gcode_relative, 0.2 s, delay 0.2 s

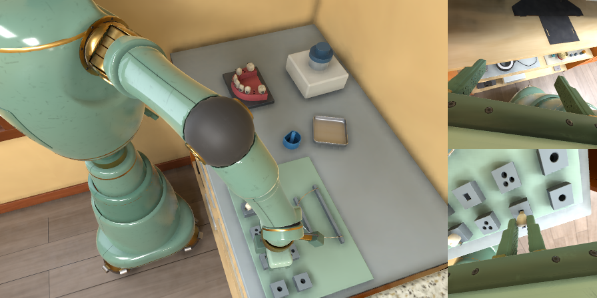R 28 -640 958, 0 0 -100, -67 -75 0, 16. L 267 32 804, 32 -69 -65, -86 -50 11, 110. Base. Camera -229 -713 1787, 42 36 -83, 64 -77 -1

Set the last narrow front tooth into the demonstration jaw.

T1 G91 G1 X0.9 Y-0.5 Z1.7 A0.0 B0.0 C0.0 S0.3
